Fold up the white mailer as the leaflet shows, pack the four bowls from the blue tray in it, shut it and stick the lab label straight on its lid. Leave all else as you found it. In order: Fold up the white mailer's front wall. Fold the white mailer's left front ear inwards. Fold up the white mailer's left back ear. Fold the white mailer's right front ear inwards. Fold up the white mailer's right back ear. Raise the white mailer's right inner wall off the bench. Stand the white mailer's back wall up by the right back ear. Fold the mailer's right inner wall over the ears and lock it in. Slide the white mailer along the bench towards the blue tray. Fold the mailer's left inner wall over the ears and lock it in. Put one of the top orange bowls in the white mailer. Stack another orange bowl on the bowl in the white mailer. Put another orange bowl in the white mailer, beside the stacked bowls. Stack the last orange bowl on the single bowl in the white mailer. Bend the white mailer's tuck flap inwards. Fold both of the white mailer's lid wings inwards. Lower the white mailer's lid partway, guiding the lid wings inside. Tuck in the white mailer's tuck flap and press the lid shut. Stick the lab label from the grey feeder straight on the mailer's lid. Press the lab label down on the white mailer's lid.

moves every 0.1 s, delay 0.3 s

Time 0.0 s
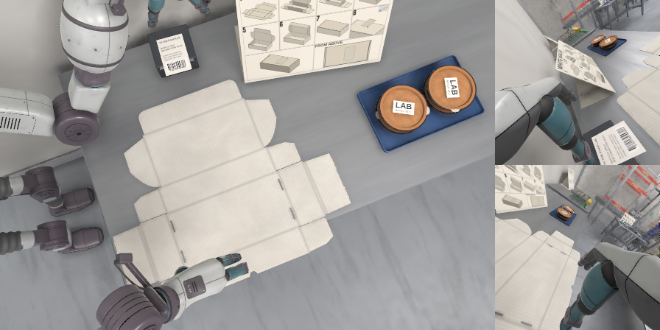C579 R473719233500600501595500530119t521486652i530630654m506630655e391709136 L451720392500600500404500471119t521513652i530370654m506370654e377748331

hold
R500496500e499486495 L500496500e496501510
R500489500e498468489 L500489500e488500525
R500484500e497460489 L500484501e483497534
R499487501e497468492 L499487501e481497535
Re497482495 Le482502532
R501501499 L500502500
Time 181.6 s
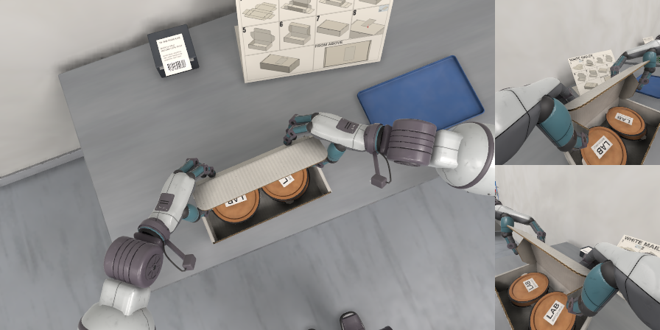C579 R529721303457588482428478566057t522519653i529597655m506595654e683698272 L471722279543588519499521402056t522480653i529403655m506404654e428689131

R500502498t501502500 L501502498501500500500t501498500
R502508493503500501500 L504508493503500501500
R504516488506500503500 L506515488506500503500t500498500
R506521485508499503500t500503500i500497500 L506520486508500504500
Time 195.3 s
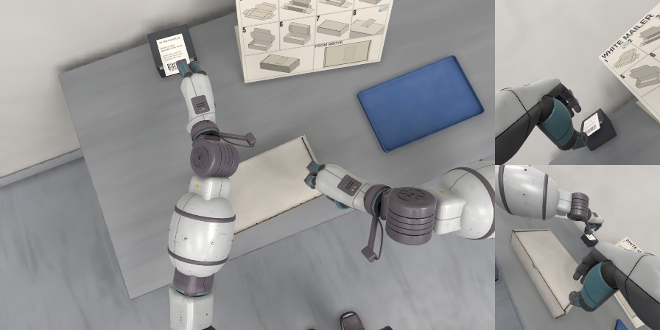C579 R545725283496600506419494558028t522533653i530581655m506581655e685686274 L460729351467576557522564427040t521475653i530413655m506416655e467728188

R532493527497482498500 Lt500499500i500501500m500501500
R524495521498487498500 Lt500498501m500499500
R511498510 L500501500t500499500i500499500m500500499
Lt501491498i500506499m500503499
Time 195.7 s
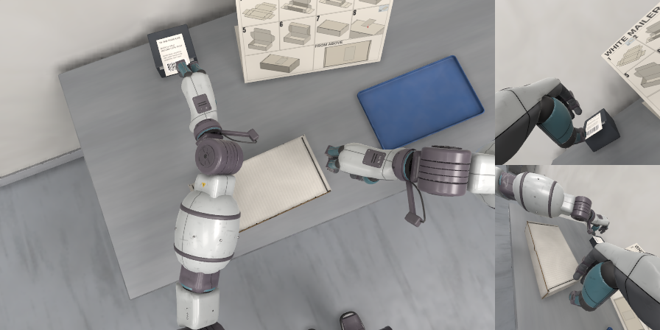C579 R558721293499600501406498535027t522534653i530582654m506582654e697681269 L459728350465575557522565428025t522466652i530422654m506420654e468729188

Lt500499500i500499500m500499500
hold
hold
hold
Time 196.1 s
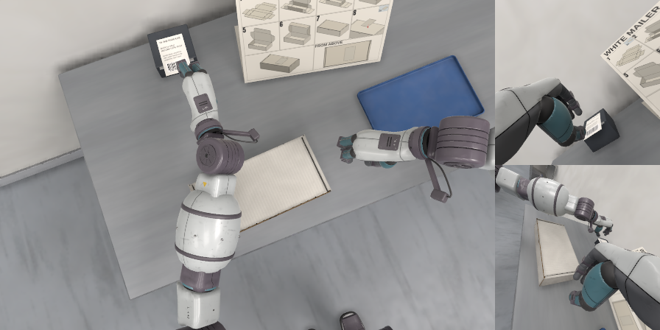C579 R563720297500600500404500528027t522534653i530582654m506582654e699680269 L459729350465575557522565428020t522462652i530423654m506421654e468729188

R501501501
hold
hold
R501500500 L499503501
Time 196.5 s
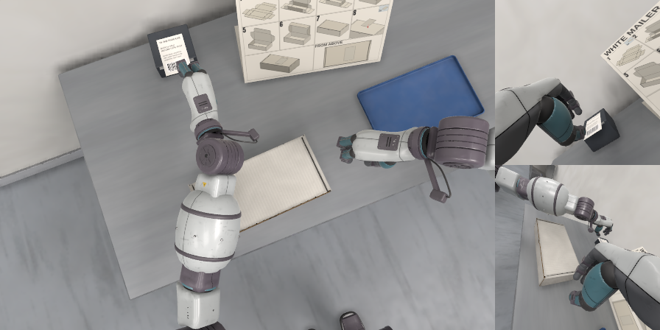C579 R563721297500600500404500528027t522534653i530582654m506582654e699680269 L460729351465575557522565428026t522465653i530418654m506418654e468729188

L495517506
L491532512
L488539517500499500500
L485537520e517503515
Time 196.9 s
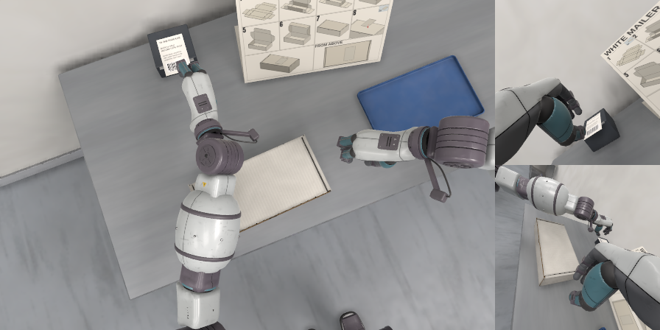C579 R563721297500600500404500528027t522534653i530582654m506582654e699680268 L459729351465575557522565428026t522465653i530418654m506418654e468729188

L482528526e517494522
L480517531e518485530
L482508531e518480532
R500500500 L485502525e516480528
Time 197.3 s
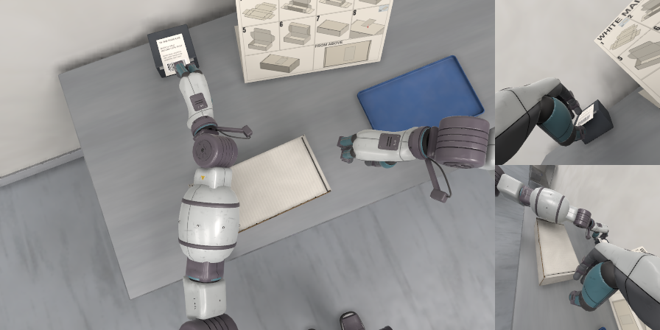C579 R563721297500600500404500528027t522534653i530582654m506582654e699680268 L453745358465575556523565427026t522465653i530418654m506418654e476730195

L491499514e510488517
L497498505e504496506
Le500500501
hold
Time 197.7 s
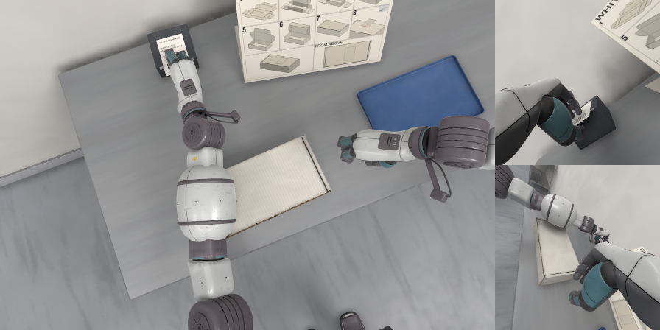C579 R563721297500600500404500528027t522534653i530582654m506582654e699680268 L446749370465575556523565427026t522465653i530418654m506418654e482723206

hold
Lt500499500i500501500m500501500
Lt500496500i500504500m500504500
hold
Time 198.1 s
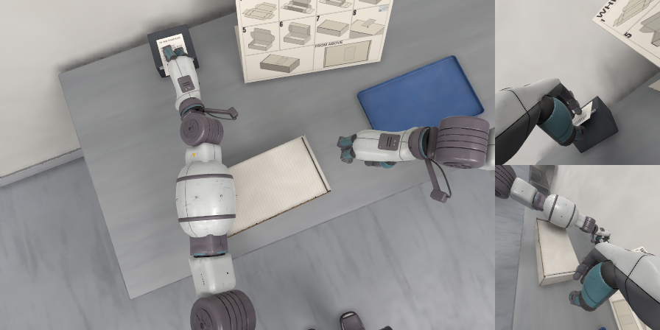C579 R563721297500600500404500528027t522534653i530582654m506582654e699680268 L446748370464575556523565428026t522465653i530418654m506418654e482723206

Lt500496500i500504500m500504500
Lt500497500i500504500m500504500
Lt500497500i500504500m500504500
Lt499497500i500504500m500504500
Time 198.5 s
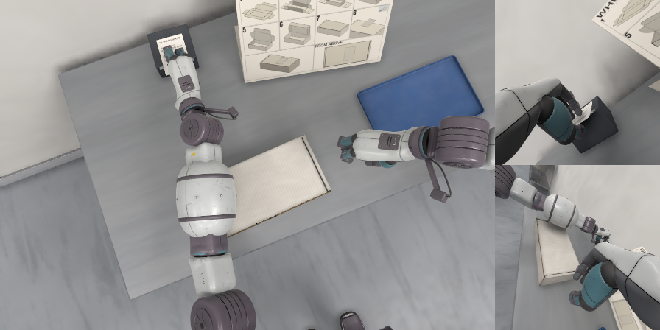C579 R563721297500600500404500528027t522534653i530582654m506582654e699680268 L446748370464575556523565428020t522462653i530421654m506421654e482723206

Lt499497500i500504500m500504500
Lt500497500i500504500m500504500
Lt500496500i499500500m500505500
Lt500496500i500499500m500505500
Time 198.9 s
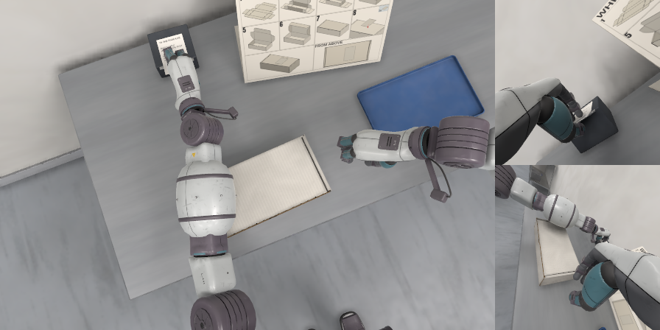C579 R563721297500600500404500528027t522534653i530582654m506582654e699680268 L446748370464575556523565428011t521458653i530427654m506427654e482723206

Lt500496500m500499500
Lt500499499i500502499m500501499
Lt501495498i500506498m500503498
Lt501495498
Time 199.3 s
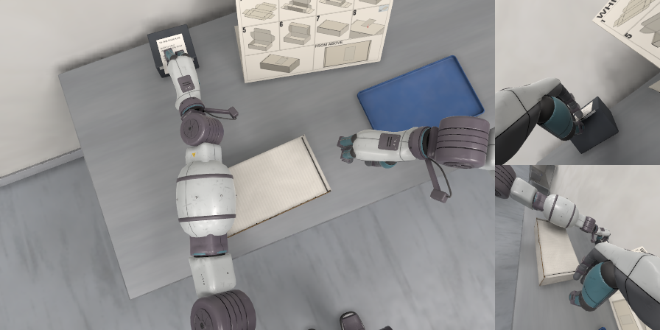C579 R563721297500600500404500528027t522534653i530582654m506582654e699680268 L446748370464574556523565428005t521454653i530427655m506430655e482723206

Lt500494499i500505499m500504499
Lt500495499i500505499
Lt500495498i499506498m500504498
Lt501493498i499508498m501506498
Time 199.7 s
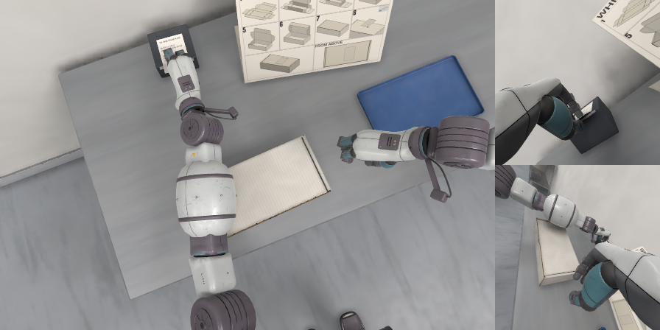C579 R563721297500600500404500528027t522534653i530582654m506582654e699680268 L446748371464574556523566428001t522452652i530429654m506430654e482723206

R499500500 Lt501492498
R494502501500498500500 L500500500t501491497i500508497
R489504502500497500500 L500498499i500508497m500506497
R486505502500496500500 L500491498
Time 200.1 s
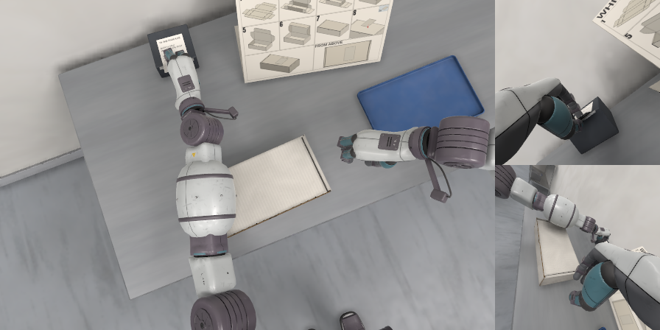C579 R563721297500600500404500528027t522534653i530582654m506582654e699680268 L446748371464574557523566428000t521451652i529430654m506431655e482723206

R486504501500496500500 L501484495
R487503501500497500500 L502479492
R487504500500497500500 L503481492
R486505501500496500500 L503482493
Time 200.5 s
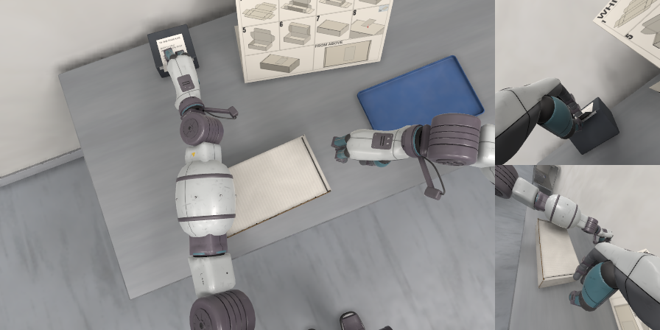C579 R559723298500600500403500523027t522534653i530582654m506582654e694682271 L446746370464575556523565428000t522449651i530432654m506433654e480722205

R486505502500496500500e487500506 L502483492
R486505502500496500500 L502484492
R487504502500497500500 L504482489e488498491
R487505501500497500500 L510474481501499500500e484501483
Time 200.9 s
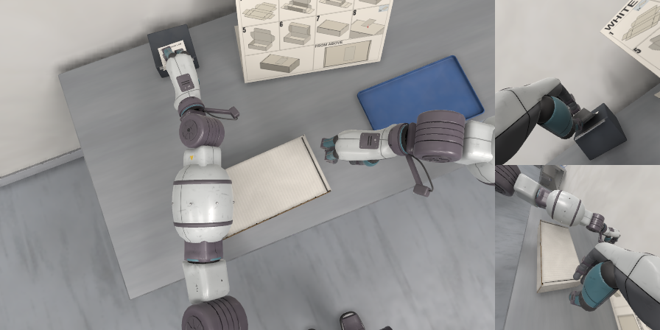C579 R554724298500600500402500519027t522534653i530582654m506582654e690683272 L447738367464574556523566428000t522449651i530432654m506433654e477722203

R487504501500497500500 L519469471502499501500
R487505500500496500500 L528479459504499502500
R487504501501496500500 L533491452505498502500e493533461
R487505502501496500500 L536502449506498502500e498536459
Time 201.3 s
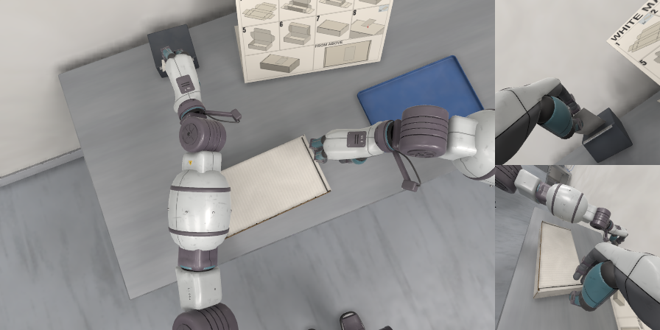C579 R547726299500600500401500514027t522534653i530582654m506582654e683684275 L450728360464574557523566429000t522449651i530432654m506433654e470724195

R486504502500497500500 L537502449506498502500e501533460
R486504502500497500500 L537504448505497502500e503532461
R487504501500496500500 L537504448505497502500e505530463
R487504501500496500500 L537504449505498503500e508528463
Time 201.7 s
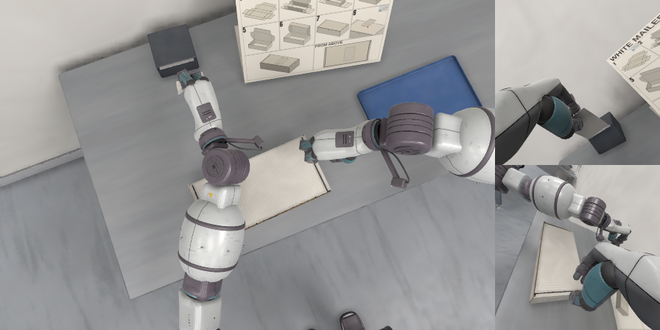C579 R542728300500600500400500507027t522534653i530582654m506582654e677685277 L465724340460568562523572435000t522449651i530432654m506433654e468738178

R487504502500497500500 L537503449505498503500e510526464
R486505501500497500500 L537503449506497502500e511525465
R487505501500496500500 L537504448506497502500e513525466
R486504501500496501500 L537504449505497502500e515523466
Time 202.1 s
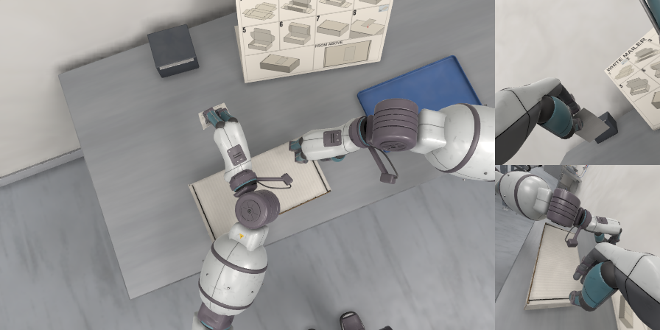C579 R536730300500600500400500502027t522534653i530582654m506582654e671686278 L480725318456562566522578441000t522449651i530432654m506433654e471750162

R487504502501497501500 L537504449505497502500e516522466
R487504502501497500500 L537503449506498503500t499493498i500507498m500505498e517521466
R487505501500496500500 L535504452505498503500e517519468
L522502470e512511481
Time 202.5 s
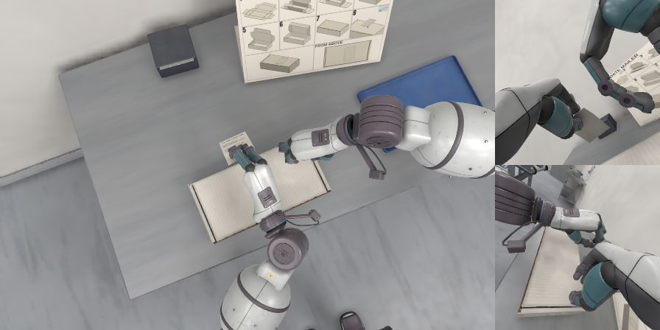C579 R531732301500600499400500498027t522534653i530582654m506582654e666688279 L494726299453556569522582448000t522449651i530432654m506433654e475757150

R497501501 L508501490e506504494
L501501500500499500500e502501501
hold
hold
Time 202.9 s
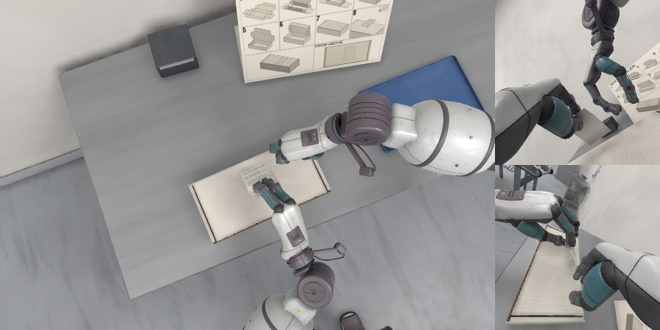C579 R526733301500600500400500493027t522534653i530582654m506582654e661688280 L507726280450549571520586454000t521449652i530433654m505434654e481764138

hold
hold
R500499500
hold
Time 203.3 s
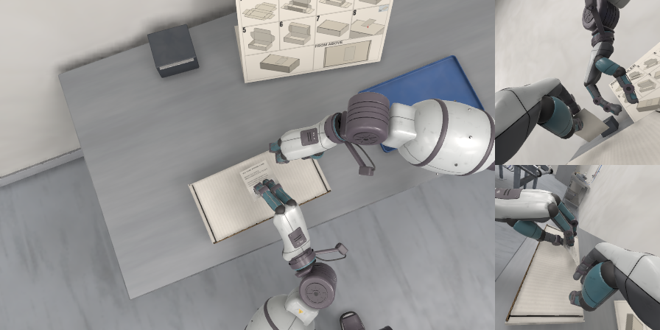C579 R526733301500600500400500493027t522534653i530582654m506582654e661689280 L507727281449550571521586454000t521449652i530433654m505434654e481764138

hold
R500500499
hold
hold
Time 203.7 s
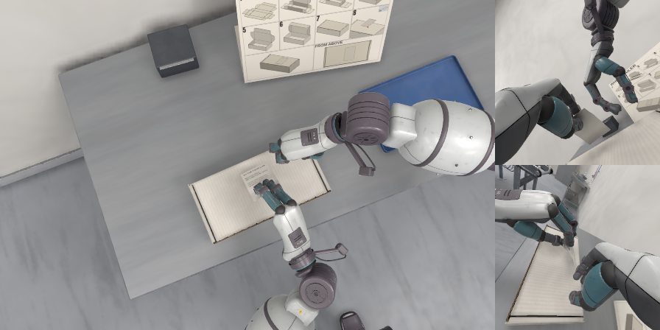C579 R526733301500600500400500493027t522534653i530582654m506582654e661689280 L507727281449550571521586454000t521449652i530433654m505434654e481764138

L498509499500501500500
L497517496500502500500
L499520492497502499500
L502518490494501497500
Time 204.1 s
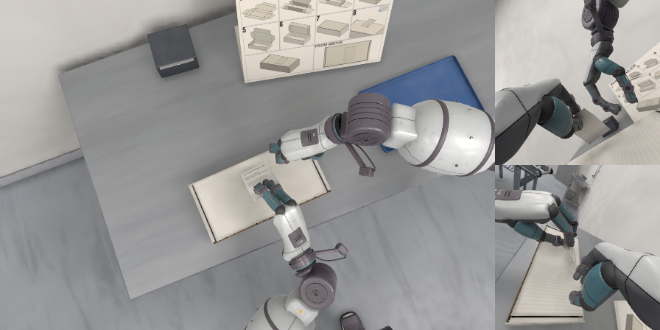C579 R526733301500600500400500493027t522534653i530582654m506582654e661689280 L507727280450549571521586454000t521449652i530433654m505434654e481764137

L504516490490500496500e498499497
L504515491488500495500e498498502
L503510495491500496500e499499503
Le500500502
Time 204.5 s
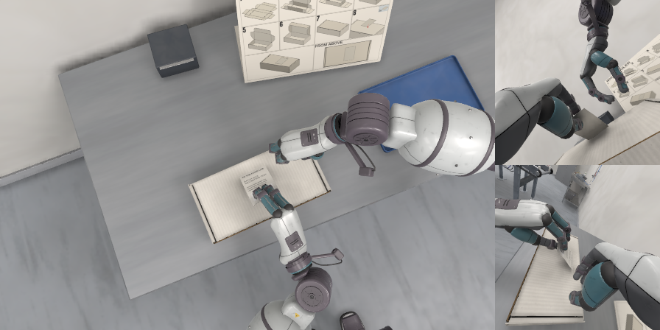C579 R526733301500600500400500493027t522534653i530582654m506582654e661689280 L507734278452553570521584450000t521449652i530433654m505434654e480765133

hold
hold
R482501492
R464502484
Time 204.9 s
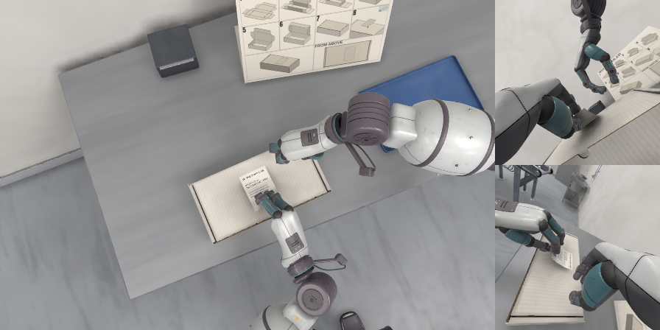C579 R526733301500600500400500493027t522534653i530582654m506582654e661689280 L508739275455563563525577441000t521449652i530433654m505434654e480764133

R454504479e460500504
R455505480e461499503
R461514483e466505500
R469523486
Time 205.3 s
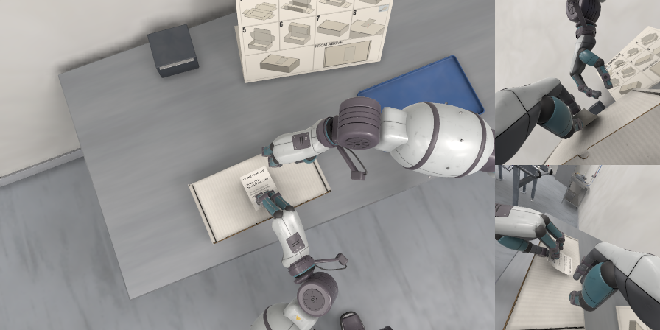C579 R519733298499600499400499493027t522534653i530582654m506582654e655689281 L509739275455564563525576441000t521449652i530433654m505434654e480764133

R483526492
R494523497
R500514500
hold
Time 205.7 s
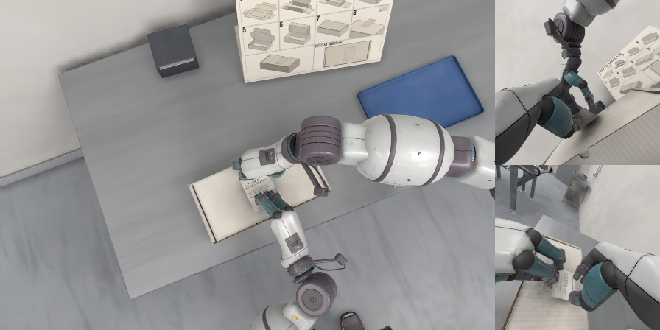C579 R501740290500600499400500493027t522534653i530582654m506582654e638693280 L508739275455564563525576441000t521449652i530433654m505434654e480764133

hold
Lt499494498i500505498
Lt500498499i500502499m500501499
Rt499499501i500501501 Lt500501500i500499500m500499500
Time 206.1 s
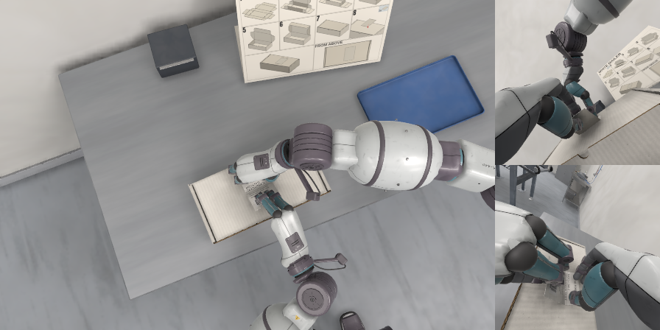C579 R501745290500600500400500493027t522535653i530581654m506582654e638694280 L508739275455564563525576441000t521450652i530433654m505434654e480764133

hold
Lt500501500i500499500m500499500
Ri501501500 Lt500501500i500498500m500498500
Lt500503500i500497500m500496500
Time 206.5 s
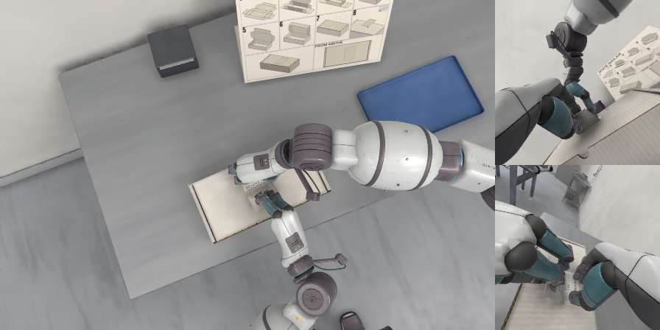C579 R501744290500600500400500493027t522535653i530581655m506582654e638694280 L508739275455564563525576441000t522451652i530432654m505433654e480764133

Lt500508500i500493500m500492500
Rt499498500 Lt499511501i500493501m500492501
Ri499500500 Lt499511501
Lt499508501
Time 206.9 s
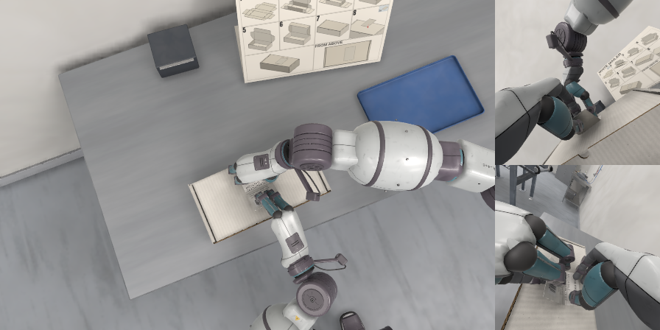C579 R501744290500600500400500493027t522535654i530582655m506582654e638694280 L509739275455564563525576441003t522454652i530430654m505430654e480764133

Lt499506500i500499500
Rt499498500 Lt499503500
hold
Lt498499500
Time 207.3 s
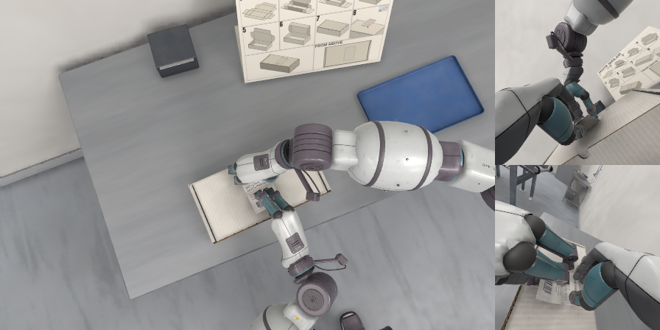C579 R501744289500600500400500493027t521534653i530582655m506582654e638694280 L509739275455564563525576441022t522466653i530423655m505423654e480764133

Lt498498500
Lt498497500
Ri501500500
Lt498498500
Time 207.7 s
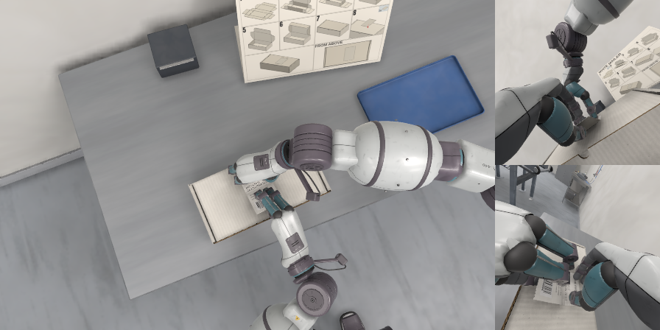C579 R500744289500600500400500493028t521534653i530582655m506582654e638695280 L509739275455564563525576441022t522466653i530423655m505423654e480764133

L501500498
L504500490t499499500
Rt498498501 L508500482
Ri499500500 L511500477t500498500e501502484
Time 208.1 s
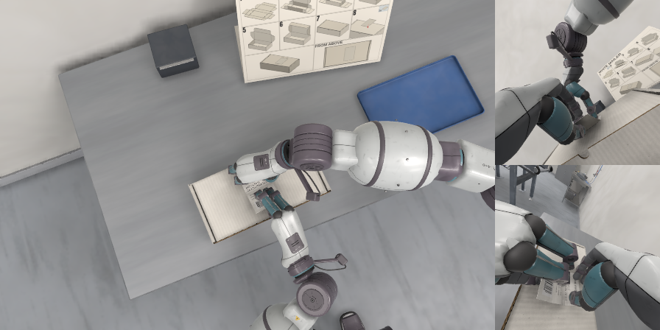C579 R500744289500600500400500493028t522534653i530582655m506582654e638695280 L509739275455564563525576441020t521463653i530423655m505423654e480764133

L503498478e496498484
Rt499499500 L481493482t501499500e481488480
Rt500499500 L461489484e468478475
L452486484e462471472
